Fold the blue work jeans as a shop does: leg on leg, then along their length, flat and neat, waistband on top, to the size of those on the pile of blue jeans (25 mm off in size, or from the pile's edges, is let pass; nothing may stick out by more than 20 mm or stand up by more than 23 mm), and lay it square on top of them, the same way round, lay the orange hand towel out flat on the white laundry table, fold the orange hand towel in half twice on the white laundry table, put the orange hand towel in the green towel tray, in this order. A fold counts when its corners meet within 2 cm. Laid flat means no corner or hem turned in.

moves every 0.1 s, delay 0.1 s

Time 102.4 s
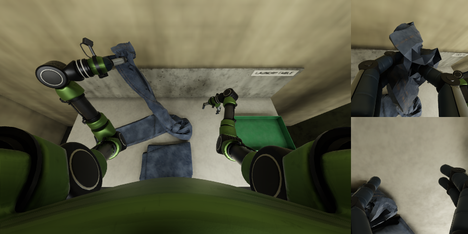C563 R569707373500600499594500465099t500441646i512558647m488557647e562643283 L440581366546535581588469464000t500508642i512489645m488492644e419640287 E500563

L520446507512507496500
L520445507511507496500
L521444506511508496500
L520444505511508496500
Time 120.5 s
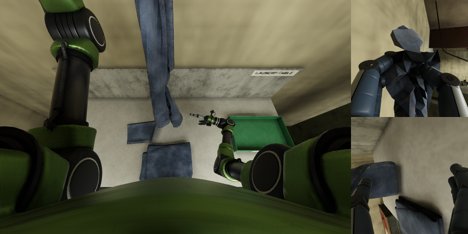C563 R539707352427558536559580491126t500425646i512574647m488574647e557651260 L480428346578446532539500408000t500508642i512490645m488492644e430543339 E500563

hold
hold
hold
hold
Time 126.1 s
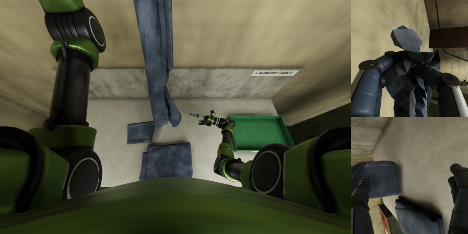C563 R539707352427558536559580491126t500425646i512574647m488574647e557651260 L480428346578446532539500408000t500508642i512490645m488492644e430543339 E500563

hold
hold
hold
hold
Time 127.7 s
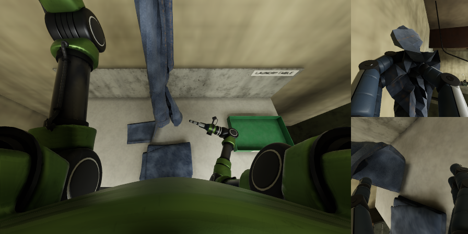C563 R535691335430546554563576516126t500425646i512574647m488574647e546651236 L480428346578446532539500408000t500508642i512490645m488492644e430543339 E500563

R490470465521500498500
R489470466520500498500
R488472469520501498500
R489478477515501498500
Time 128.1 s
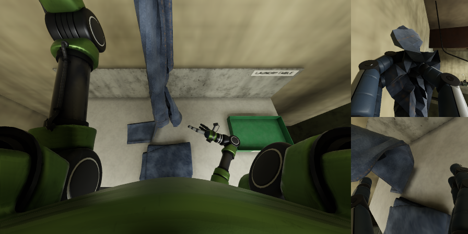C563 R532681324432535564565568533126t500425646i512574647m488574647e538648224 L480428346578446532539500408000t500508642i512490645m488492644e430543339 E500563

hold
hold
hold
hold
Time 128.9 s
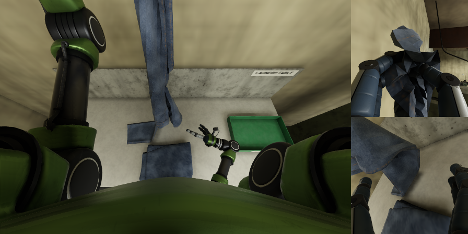C563 R529676319433527569567562541126t500425646i512574647m488574647e533646218 L480428347578446532539500408000t500508642i512490645m488492644e430543339 E500563

hold
hold
L501498499
B499500500
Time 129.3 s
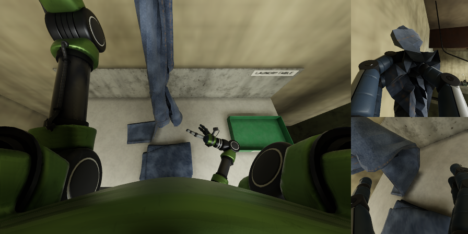C563 R529676319433527569567562541126t500425646i512574647m488574647e534646218 L480428347578446532539500408000t500508642i512490645m488492644e430543339 E500563

L501498500 B498500500
L502498501 B496501500
L502498502 B495501500
L502498504 B493501500
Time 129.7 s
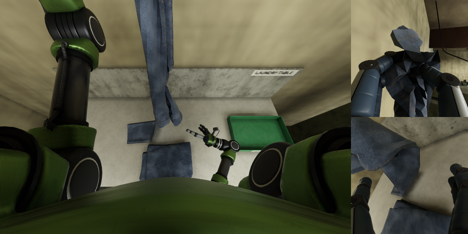C563 R529676319433528569567562541126t500425646i512574647m488574647e533646218 L480428347578446532539500408000t500508642i512490645m488492644e430543339 E500563

L502498506 B492501500
L503498509 B491502500
L503498510 B490502499
L503498512 B488502499
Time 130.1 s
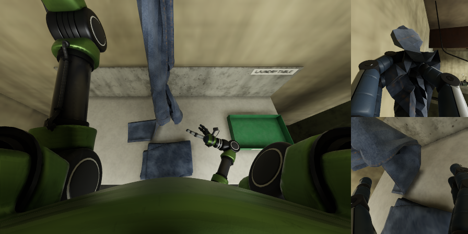C563 R529676319433527569567562541126t500425646i512574647m488574647e533646218 L481428350578446532539500408000t500508642i512490645m488492644e431543339 E500563

L503498513 B487502500
L504498513 B487503500
L504498514 B486503500
R500499498 L504498517 B485503499
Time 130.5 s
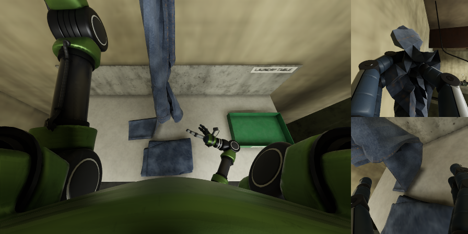C563 R529676319433527569567562541126t500425646i512574647m488574647e533646218 L482428355578446532539500408000t500508642i512490645m488492644e432543339 E500563

L504498518 B484503500
L505498518 B484503500
L505498519 B483503500
L504498519 B483503499
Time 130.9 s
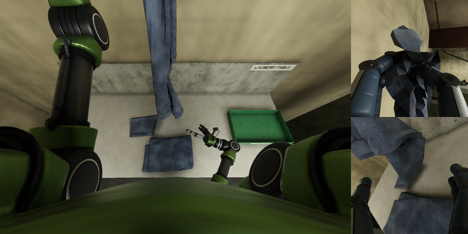C563 R529676319433528569567562541126t500425646i512574647m488574647e533646218 L483428361578446532539500408000t500508642i512490645m488492644e434541339 E500563

L505498519 B483503499
L504498518 B483503500
L505498519 B483503500
L504498519 B484503499
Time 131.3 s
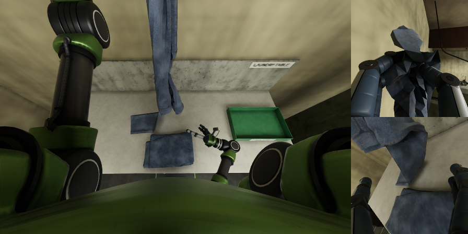C563 R529675319433527569567562541126t500425646i512574647m488574647e533646218 L484428368578446532539500408000t500508642i512490645m488492644e435540339 E500563

L504499518 B484503499
L504499518 B485503500
L504498517500499500500 B485503500
L504498515 B486503500
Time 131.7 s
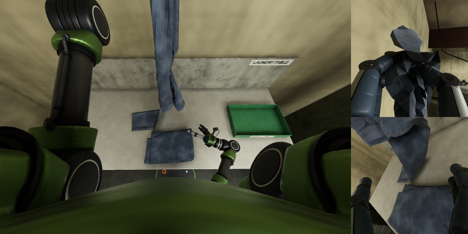C563 R529676319433527569567562541126t500425646i512574647m488574647e533646218 L486428375578446532538500408000t500508642i512490645m488492644e436537339 E500563

L504498515 B487502500
L503498513 B488502500
L504498512 B489502499
L504498511 B490502499
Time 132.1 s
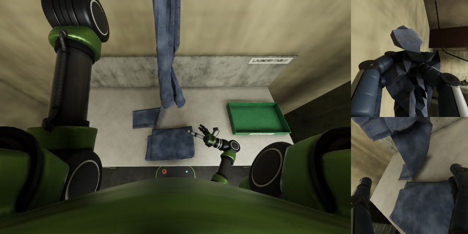C563 R529675319433527569567562541126t500425646i512574647m488574647e533646218 L487428381578446533539500408000t500508642i512490645m488492644e437534338 E500563

L503498509 B492501500
L502498508 B493501500
L502498505 B494501500
L502498504 B495501500
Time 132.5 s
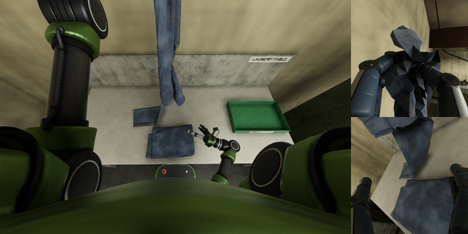C563 R529675319433527569567562541126t500425646i512574647m488574647e533646218 L487428385578446533539500408000t500508642i512490645m488492644e438532337 E500563

hold
L501498500
hold
hold
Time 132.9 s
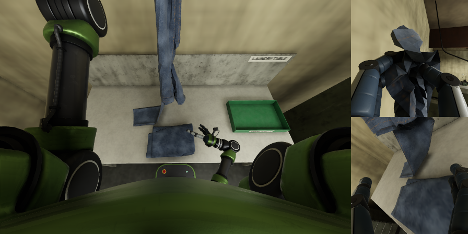C562 R529675319433527569567562541126t500425646i512574647m488574647e533646219 L488428386578446533539500408000t500508642i512490645m488492644e438531337 E500563

hold
hold
hold
hold
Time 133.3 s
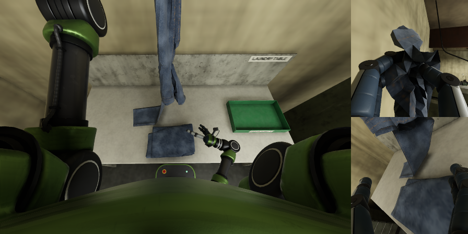C563 R529676319433528569567562541126t500425646i512574647m488574647e533646218 L488428387578446533539500408000t500508642i512490645m488492644e438531336 E500563

hold
hold
hold
hold
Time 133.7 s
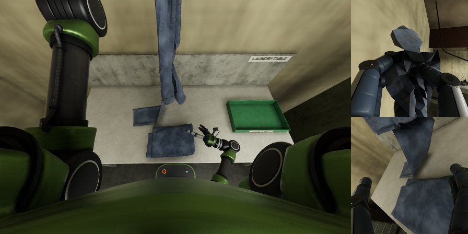C563 R529675319433527569567562541126t500425646i512574647m488574647e533646218 L488428387578446533539500408000t500508642i512490645m488492643e438531337 E500563

hold
hold
hold
hold
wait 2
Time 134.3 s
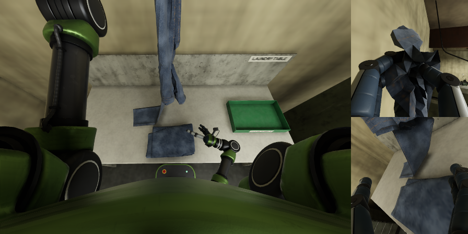C563 R529675319433527569567562541126t500425646i512574647m488574647e533646218 L488428387578446533539500408000t500508642i512490645m488492643e438531337 E500563

hold
hold
hold
hold
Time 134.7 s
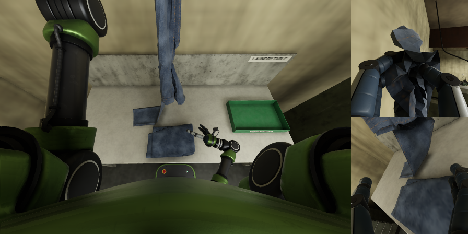C563 R529676319433528569567562541126t500425646i512574647m488574647e533646218 L488428387578446533539500408000t500508642i512490645m488492643e438531337 E500563

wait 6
R500496502501500499500t500502500i500497500m500497500
R499491505501500498500t500511500i500489500m500489500
R498485510502499496500t500511500i500488500m500489500
R498480513503499494500t500510499i500489499m500489499
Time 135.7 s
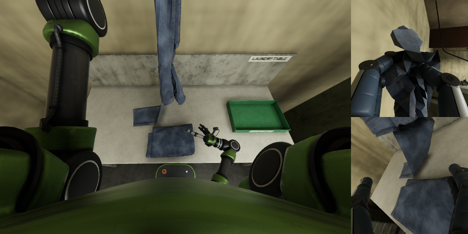C563 R529675319433528569567561541124t500428646i512570647m488570647e534646218 L488428387578446533539500408000t500508642i512490645m488492643e438531337 E500563

R497474518505499492500t500510499i500489499m500490499
R497469521505499490500t500503500i500499500m500501500
R495466524506499489500t500508501i500494501m500494501
R493465524506499489500t500503500i500497500m500496500
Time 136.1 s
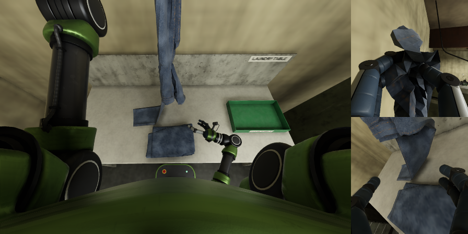C563 R528667325434531569572554544099t500441646i512556646m488558647e537647219 L488428387578446533539500408000t500508642i512490645m488492643e438531337 E500563

R487466522507499489500t500504500m500496500
R481469520507500488500t500502499m500497499
R473473515508501488500t500509500i500493500m500494500
R466477511508502489500t500501500i500499500m500499500
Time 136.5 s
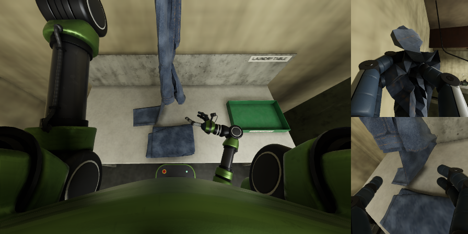C563 R524657333438535570578541548092t500445646i512553646m488554647e542648221 L488428387578446533539500408000t500508642i512490645m488492643e438531337 E500563

R462480507508503489500t500499500i500501500
R460483504508504490500i500503500m500502500
R459486503509504490500
R460488502508503490500
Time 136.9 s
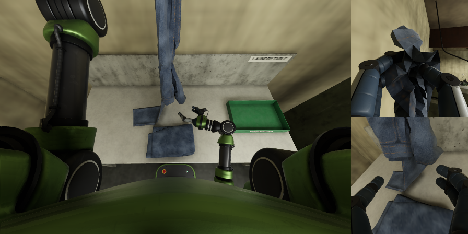C563 R513650337445536575583526548089t500447646i512552647m488553647e548648219 L488428386577446533539500408000t500508642i512490645m488492643e438531337 E500563

R464489503508503491500
R469490503506502492500
R476492502505502494500
R482493501504501496500
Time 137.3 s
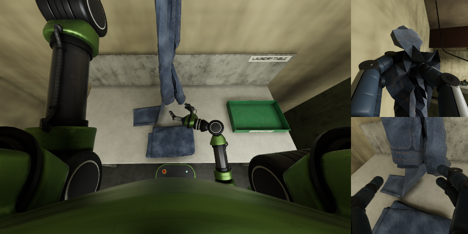C563 R501647339452535580587513547090t500446646i512553647m488553647e554648219 L488428387578446533539500408000t500508642i512490645m488492643e438531337 E500563

R489496500
R494497499501500499500
hold
R500499498
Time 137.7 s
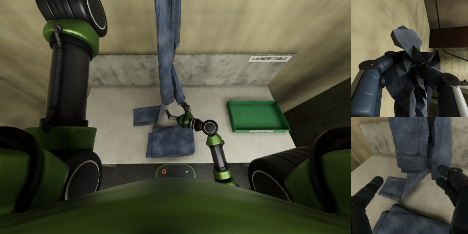C563 R496645340454535582588508546090t500446646i512553647m488553647e557648220 L488428387578446533539500408000t500508642i512490645m488492643e438531337 E500563

hold
hold
R499500500501500500500
R498500502501501499500
R495501505502501499500
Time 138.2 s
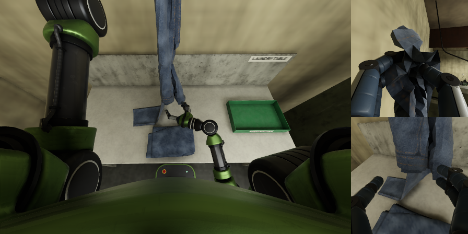C563 R496645340454535582588508546090t500446646i512553647m488553647e557648221 L488428387578446533539500408000t500508642i512490645m488492643e438531337 E500563

R493501507502502498500
R491502510502502498500
R490503512503502498500
R489503514503502498500
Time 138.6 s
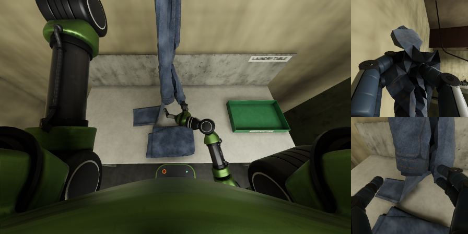C563 R494646343456534583589505545090t500446646i512553647m488553647e557649223 L488428387578446533539500408000t500508642i512490645m488492643e438531337 E500563

R489503514503503497500
R488503515503503497500
R488503515503502498500
R489503515
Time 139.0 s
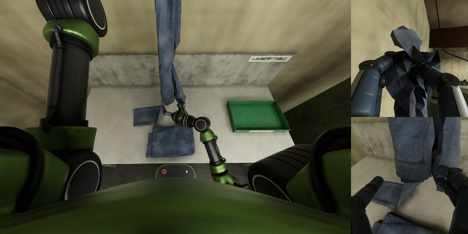C563 R490647348460532586591501542090t500446646i512553647m488553647e557650228 L488428387578446533539500408000t500508642i512490645m488492643e438531337 E500563

R490503516
R491503517
R492504517
R493504517
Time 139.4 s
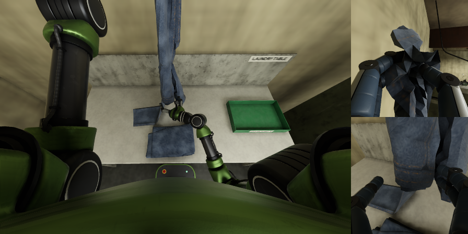C563 R487648354460531586591500542090t500446646i512553647m488553647e555651234 L488428386578446533539500408000t500508642i512490645m488492643e438531337 E500563

R494504516
R494503516
R493504515
R493503514
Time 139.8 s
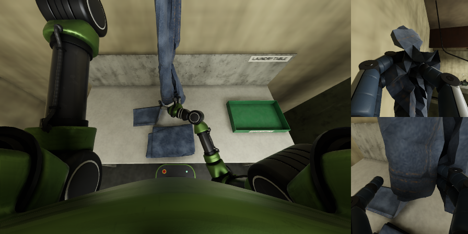C563 R485650360460531586591500542090t500446646i512553647m488553647e553652239 L488428386578446533539500408000t500508642i512490645m488492643e438531337 E500563

R494503512
R495502510
R497501506
R498500503
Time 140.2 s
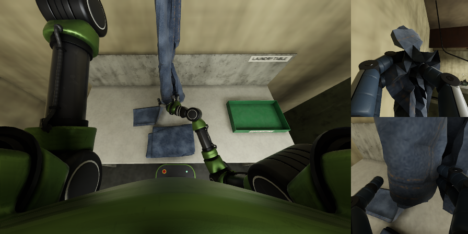C563 R483651364460531586591500542090t500446646i512553647m488553647e551652244 L488428386577446533539500408000t500508642i512490645m488492643e438531336 E500563

hold
hold
hold
hold
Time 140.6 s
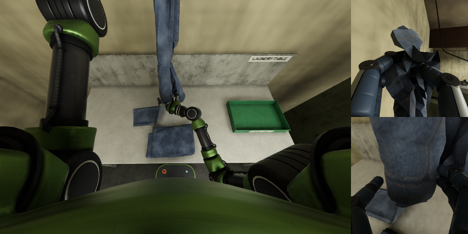C563 R482651365460531586591500542090t500446646i512553647m488553647e551652245 L488428386578446533539500408000t500508642i512490645m488492643e438531337 E500563

hold
hold
hold
hold
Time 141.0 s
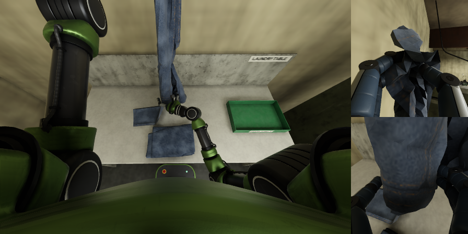C563 R482651365460531586591500542090t500446646i512553647m488553647e551652245 L488428386578446533539500408000t500508642i512490645m488492643e438531337 E500563

hold
hold
hold
hold
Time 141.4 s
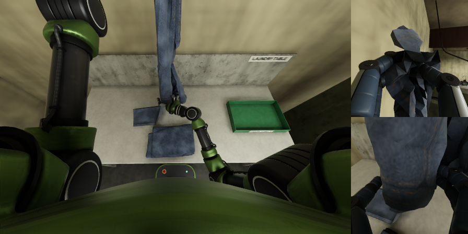C563 R482651365460531586591500542090t500446646i512553647m488553647e551652245 L488428386578446533539500408000t500508642i512490645m488492643e438531337 E500563

hold
hold
hold
hold
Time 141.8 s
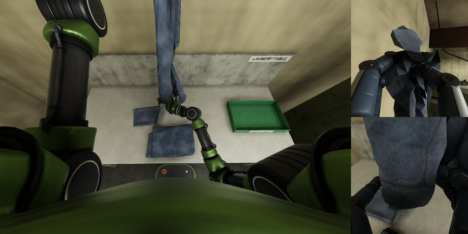C563 R482651365460531586591500542090t500446646i512553647m488553647e551652245 L488428386578446533539500408000t500508642i512490645m488492643e438531337 E500563

hold
hold
hold
hold
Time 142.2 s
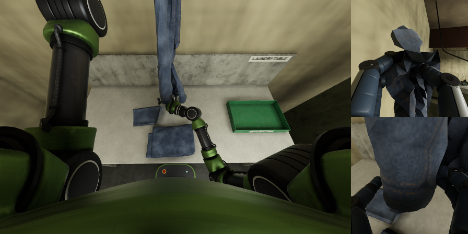C563 R482651365460531586591500542090t500446646i512553647m488553647e551652245 L488428386578446533539500408000t500508642i512490645m488492643e438531337 E500563

hold
hold
hold
hold
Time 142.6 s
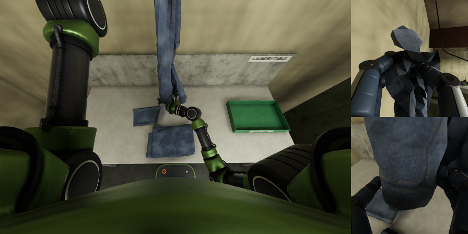C563 R482651365460531586591500542090t500446646i512553647m488553647e551652245 L488428386578446533539500408000t500508642i512490645m488492643e438531337 E500563

hold
hold
hold
R499500502t500505500i500495500m500496500
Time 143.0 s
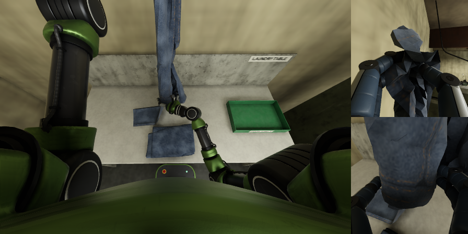C563 R482651365460531586591500542090t500446646i512553647m488553647e551652245 L488428386578446533539500408000t500508642i512490645m488492643e438531337 E500563

R498501505t500509500i500491500m500491500
R497502507t500512500i500488500m500488500
R497502508t500512500i500488500m500488500
Rt500501500i500499500m500499500
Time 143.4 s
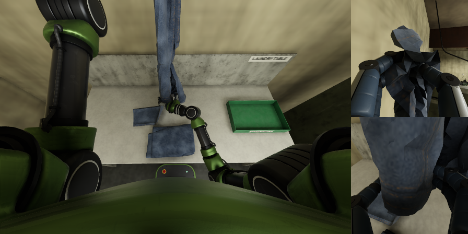C563 R481652367460531586591500542071t500456646i512544647m488544647e550652247 L488428386578446533539500408000t500508642i512490645m488492643e438531337 E500563

R499500502t500511498i500492499m500492499
Rt500521496i500484498m500484498
Rt500529493i500477496m500477496
R500500499t500525493i500478496m500478496
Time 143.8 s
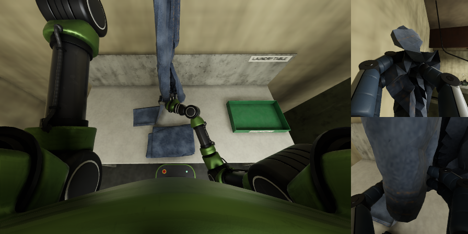C563 R481652368460531586591500542044t500472644i512532645m488532646e550652248 L488428386578446533539500408000t500508642i512490645m488492643e438531336 E500563

Rt500519494i500481496m500481496
Rt500513496i500485497m500485497
Rt500510498i500487498m500488498
R500499499t500509498i500489498m500490498
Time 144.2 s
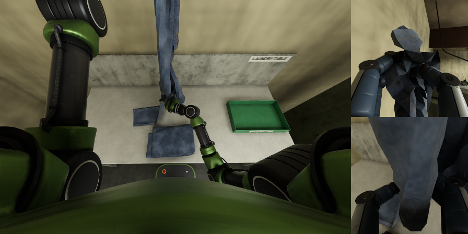C563 R481652368460531586591500542003t500492638i512512642m488512642e550652248 L488428386578446533539500408000t500508642i512490645m488492643e438531337 E500563

Rt500510497i500489497m500490497
Rt500511496i500488496m500489496
Rt500512495m500488495
Ri500487496
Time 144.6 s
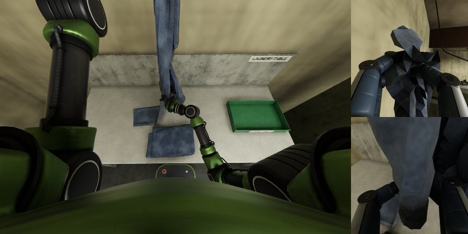C563 R481652369460531586591500542001t500493640i512511644m488511644e550652248 L488428386578446533539500408000t500508642i512490645m488492643e438531336 E500563

Rt500513494i500487495m500487495
Ri500486494
Ri500486494
Rt500514494m500486495
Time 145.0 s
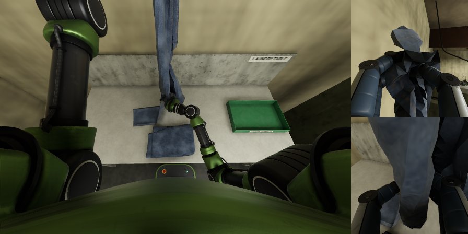C563 R481652369460531586591500542001t500493640i512511644m488511644e550652248 L488428386578446533539500408000t500508642i512490645m488492643e438531337 E500563

hold
Rm500486494
Rt500515493i500485494
Ri500484493m500485493
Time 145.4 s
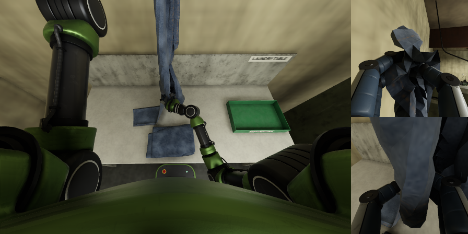C563 R481652369460531586591500542001t500493641i512511645m488511645e550652248 L488428386578446533539500408000t500508642i512490645m488492643e438531336 E500563

hold
hold
Rt500515492
hold
hold
